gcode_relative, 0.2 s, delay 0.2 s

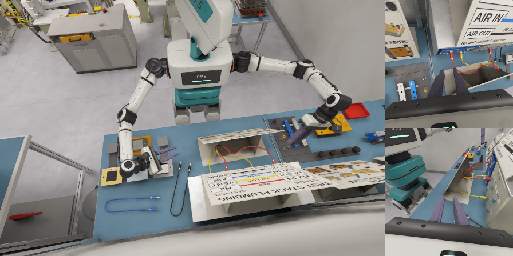R 471 -170 190, -41 78 -47, 91 34 -23, 26. L 505 419 262, 22 -30 -93, 3 -95 31, 28. Base. Camera 795 -100 1060, -46 3 -89, 9 100 -1

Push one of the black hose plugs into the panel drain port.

T1 G91 G1 X2.1 Y5.3 Z-9.3 A-2.9 B-5.0 C5.5 S26.3
T2 G91 G1 X-27.2 Y-5.0 Z17.9 A5.1 B1.0 C-5.1 S28.2
